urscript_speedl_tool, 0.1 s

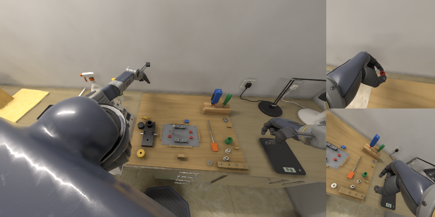R 411 432 211, 0 100 0, 17 0 99, 17, tips 15 24 125, 15 69 126, 6 43 74, -10 40 66, -22 40 59. L -119 571 762, 46 87 20, 39 1 -92, 5, tips 15 -31 124, 16 -58 126, 7 -44 66, -10 -41 59, -22 -41 53. Base. Head 40 50. Camera 759, 0 77 64, 100 0 0

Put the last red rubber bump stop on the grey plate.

speedl(in_tool([0.000, 0.000, 0.000, 0.00, 0.00, 0.00]), a=5) # right
rq_move(211) # right
set_thumb([0.000, 0.000, 0.000]) # right
set_index([0.000, 0.000, 0.000]) # right
set_middle([0.000, 0.000, 0.000]) # right
set_ring([0.000, 0.000, 0.000]) # right
set_little([0.000, 0.000, 0.000]) # right
speedl(in_tool([-0.007, 0.047, 0.016, -0.08, -0.01, 0.10]), a=5) # left
rq_move(255) # left
set_thumb([0.000, 0.000, 0.000]) # left
set_index([0.000, 0.000, 0.000]) # left
set_middle([0.000, 0.000, 0.000]) # left
set_ring([0.000, 0.000, 0.000]) # left
set_little([0.000, 0.000, 0.000]) # left
set_base([0.000, 0.000, 0.00])
set_head([0.00, 0.00])
